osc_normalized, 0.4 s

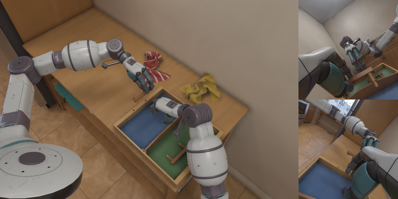R 676 21 171, 1 27 -96, 4 96 27, 40, tips 21 28 153, 30 88 155, 6 88 155. L 728 163 202, 0 -65 -76, 0 76 -65, 10, tips 21 -41 153, 30 -71 155, 5 -72 154. Base. Camera 227 -364 1114, 41 42 -81, 70 -71 -1

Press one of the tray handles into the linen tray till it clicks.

[-0.013, 0.142, 0.365, 0.373, -0.010, 0.041, 0.32, 0.000, 0.000, 0.000, 0.000, 0.000, 0.000, 0.000, 0.000, 0.000, 0.000, 0.000, 0.000, 0.000, 0.000, 0.000, 1.00, 0.000, 0.000, 0.000, 0.000, 0.000, 0.000, 0.000, 0.000, 0.000, 0.000, 0.000, 0.000]
